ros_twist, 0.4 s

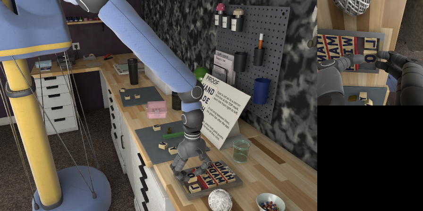R 415 -933 798, 0 0 -100, -99 15 0, 28, tips 0 -26 159, 15 25 160, -15 24 161. Base. Camera -36 -1573 1460, 41 82 -41, 89 -46 -4

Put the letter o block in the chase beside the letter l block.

twist: {linear: {x: 0.000, y: 0.000, z: -0.005}, angular: {x: 0.00, y: 0.00, z: 0.00}}
gripper: {position: 0.013}
thumb: {thumb_x: 0.000, thumb_y: 0.000, thumb_z: 0.000}
index: {index_x: 0.000, index_y: 0.000, index_z: 0.000}
middle: {middle_x: 0.000, middle_y: 0.000, middle_z: 0.000}
cmd_vel: {linear: {x: 0.000, y: 0.000}, angular: {z: 0.000}}
